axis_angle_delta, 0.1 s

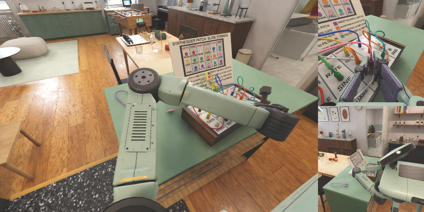R 444 -557 99, 61 -65 -45, -72 -69 1, 10. Base. Head -26 43. Camera 231 -36 470, 66 -32 -68, -44 -90 0

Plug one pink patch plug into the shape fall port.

position: -0.6 0.6 -0.5; rotation: 0.85 0.52 -0.11 1.4; gripper: 0.0
base: 0.0 0.0 0.0
